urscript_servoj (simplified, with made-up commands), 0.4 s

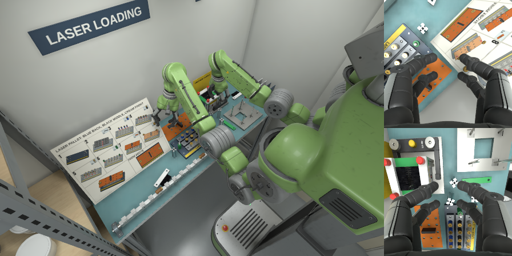R joints -15 11 84 19 107 149 -52, 567 -116 135, 4 -19 -98, -100 -3 -4, 30, tips 19 -23 146, 18 23 146, -18 23 146, -18 -23 146. L joints -6 17 74 29 87 164 -27, 588 220 165, 3 29 -96, 64 73 24, 36, tips 18 26 146, 18 -26 146, -18 -26 146, -18 26 147. Torso joints 689. Base. Camera 46 508 874, 48 -40 -78, -64 -77 0
right: servoj([-0.2652, 0.1865, 1.4630, 0.3303, 1.8640, 2.6053, -0.9130])
right: rq_move(194)
right: set_thumb([0.019, -0.023, 0.146])
right: set_index([0.018, 0.023, 0.146])
right: set_middle([-0.018, 0.023, 0.146])
right: set_ring([-0.018, -0.023, 0.146])
left: servoj([-0.0995, 0.2961, 1.2847, 0.5056, 1.5174, 2.8553, -0.4794])
left: rq_move(182)
left: set_thumb([0.018, 0.026, 0.146])
left: set_index([0.018, -0.026, 0.146])
left: set_middle([-0.018, -0.026, 0.146])
left: set_ring([-0.018, 0.026, 0.147])
set_torso([0.689])
set_base([0.000, 0.000, 0.0000])

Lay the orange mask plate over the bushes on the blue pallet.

right: servoj([-0.0358, 0.2293, 1.4795, 0.2885, 1.8798, 2.5566, -1.1221])
right: rq_move(193)
right: set_index([0.018, 0.024, 0.146])
left: servoj([-0.1741, 0.6495, 0.9217, 0.3425, 1.7941, 2.7405, 0.2461])
set_torso([0.675])
set_base([0.000, 0.000, 0.0002])
